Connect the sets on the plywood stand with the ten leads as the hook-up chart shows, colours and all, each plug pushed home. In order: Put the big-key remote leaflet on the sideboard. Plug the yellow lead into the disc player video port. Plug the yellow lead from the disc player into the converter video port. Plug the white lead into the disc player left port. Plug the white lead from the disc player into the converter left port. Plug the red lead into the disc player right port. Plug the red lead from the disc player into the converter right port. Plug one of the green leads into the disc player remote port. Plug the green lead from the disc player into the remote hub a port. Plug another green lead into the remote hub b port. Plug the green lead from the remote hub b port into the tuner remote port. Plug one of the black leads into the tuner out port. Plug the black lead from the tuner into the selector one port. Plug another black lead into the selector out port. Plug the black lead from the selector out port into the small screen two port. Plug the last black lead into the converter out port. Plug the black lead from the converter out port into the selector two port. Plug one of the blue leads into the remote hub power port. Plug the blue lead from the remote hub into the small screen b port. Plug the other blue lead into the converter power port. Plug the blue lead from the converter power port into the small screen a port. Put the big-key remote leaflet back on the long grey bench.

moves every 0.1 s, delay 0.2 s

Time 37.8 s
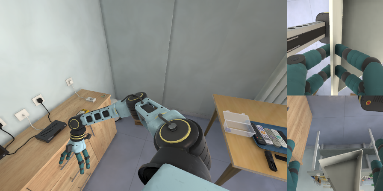C536 R416656316482587454594501466112t519434631i519566631m481566631r481434631e498580340 L390620219535593487414537535000t519505630i519492630m481492631r481505630e410543159 E434536

B534494495
B532494496
B530494496
B528495496
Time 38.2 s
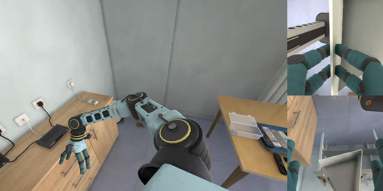C536 R416656316482587454594501466112t519434631i519566631m481566631r481434631e498580340 L390620219535593487414537535000t519505630i519492630m481492631r481505630e409543159 E434536

B526496496
B523496497
B521496498
B518497498
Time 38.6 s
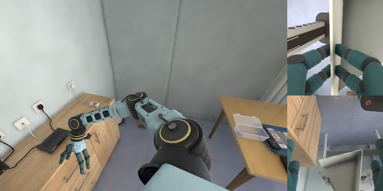C536 R416656316482587454594501466112t519434631i519566631m481566631r481434631e497580340 L390620219535593487414537535000t519505630i519492630m481492631r481505630e409543159 E434536

B515497498
B513498498
L502498499 B511498498
B508499499
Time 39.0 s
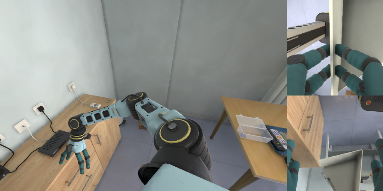C536 R416656316482587454594501466112t519434631i519566631m481566631r481434631e497580341 L390620219535593487414537535000t519505630i519492630m481492631r481505630e408543160 E434536

B505499500
hold
hold
hold
